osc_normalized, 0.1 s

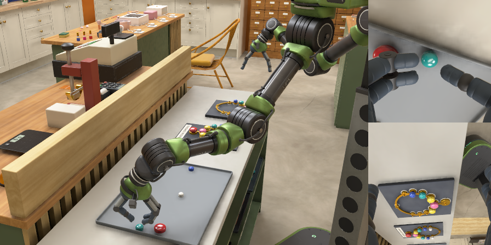R 700 -229 992, -14 22 -97, -84 -54 0, 126, tips 0 -75 146, 12 74 147, -12 74 147. L 130 888 857, -2 -2 -100, 70 72 -2, 24, tips 0 21 130, 12 -20 131, -12 -20 131. Base. Camera -711 1380 1608, 72 -57 -41, -62 -79 0

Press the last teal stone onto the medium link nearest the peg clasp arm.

[0.000, 0.000, 0.000, 0.000, 0.000, 0.000, -1.00, 0.000, 0.000, 0.000, 0.000, 0.000, 0.000, 0.000, 0.000, 0.000, 0.000, 0.000, 0.000, 0.000, 0.000, 0.000, 0.63, 0.000, 0.000, 0.000, 0.000, 0.000, 0.000, 0.000, 0.000, 0.000, 0.000, 0.000, 0.000]
